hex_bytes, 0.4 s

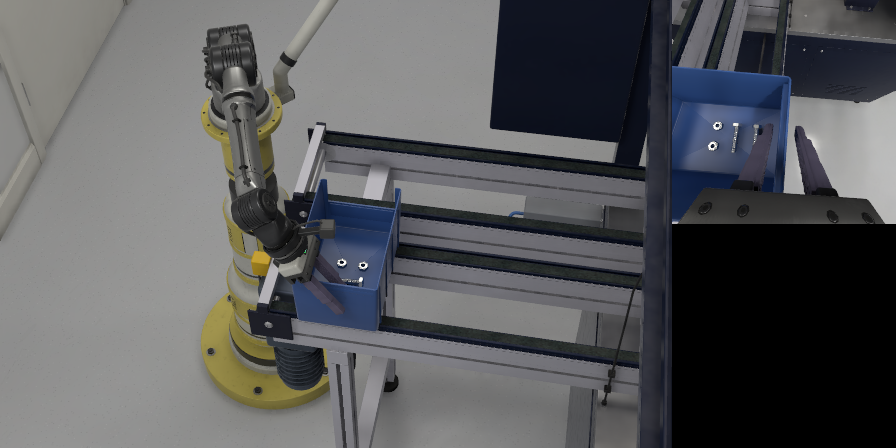R -65 1422 1080, 52 85 -10, -21 2 -98, 31. Camera 2410, -4 75 66, 100 5 0

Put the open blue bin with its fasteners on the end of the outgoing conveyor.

8128017E88008008000D3
